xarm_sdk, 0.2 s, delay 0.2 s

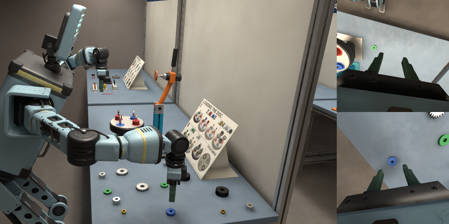R 547 -512 88, 0 1 -100, 30 95 0, 54. L 349 357 262, 0 0 -100, 0 100 0, 52. Base. Camera 247 -1392 719, 27 91 -32, 96 -27 6
right.set_servo_cartesian([547.3, -512.0, 88.0, 179.8, -0.2, 162.6])
right.set_gripper_position(415)
left.set_servo_cartesian([348.9, 357.0, 262.1, 179.8, -0.1, 179.8])
left.set_gripper_position(400)
base.move(0.0, 0.0, 0.0)

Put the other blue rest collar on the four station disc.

right.set_servo_cartesian([546.6, -513.0, 54.4, 179.9, 0.0, 162.6])
left.set_servo_cartesian([348.7, 357.2, 262.2, 179.8, -0.1, 179.8])
base.move(-0.1, 0.1, 0.0)
